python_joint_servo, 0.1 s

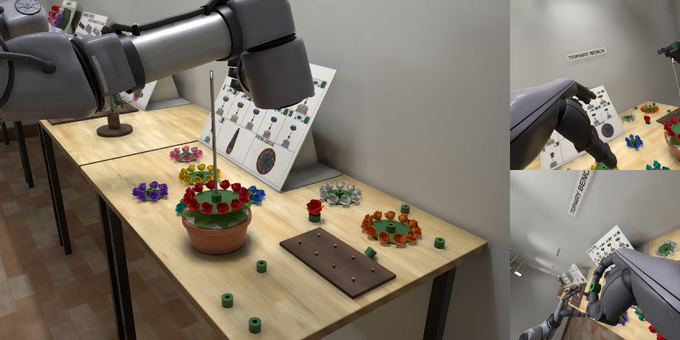R joints 10 24 91 104 -73 24, 487 -170 350, -30 95 1, 93 30 -21, 5, tips 16 31 108, 22 57 109, 5 45 64, -12 42 58, -28 39 52. L joints -15 -7 117 43 -41 -30, 462 116 256, 45 -49 -75, -82 11 -56, 96, tips 15 12 123, 26 -105 124, 5 -106 125, -16 -106 122, -40 -102 103. Torso joints 587. Base. Camera 118 -824 468, 51 76 -39, 83 -56 0
right.servo_j([0.179, 0.427, 1.581, 1.808, -1.274, 0.414])
right.gripper.move(0.005)
right.move_thumb(0.016, 0.031, 0.108)
right.move_index(0.022, 0.057, 0.109)
right.move_middle(0.005, 0.045, 0.064)
right.move_ring(-0.012, 0.042, 0.058)
right.move_little(-0.028, 0.039, 0.052)
left.servo_j([-0.268, -0.125, 2.046, 0.755, -0.717, -0.521])
left.gripper.move(0.096)
left.move_thumb(0.015, 0.012, 0.123)
left.move_index(0.026, -0.105, 0.124)
left.move_middle(0.005, -0.106, 0.125)
left.move_ring(-0.016, -0.106, 0.122)
left.move_little(-0.040, -0.102, 0.103)
torso.move(0.587)
base.move(0.000, 0.000, 0.000)

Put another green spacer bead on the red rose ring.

right.servo_j([0.166, 0.381, 1.609, 1.757, -1.268, 0.429])
right.gripper.move(0.000)
right.move_thumb(0.017, 0.034, 0.107)
right.move_index(0.022, 0.054, 0.108)
right.move_ring(-0.011, 0.041, 0.058)
right.move_little(-0.027, 0.039, 0.052)
left.servo_j([-0.268, -0.124, 2.047, 0.756, -0.717, -0.521])
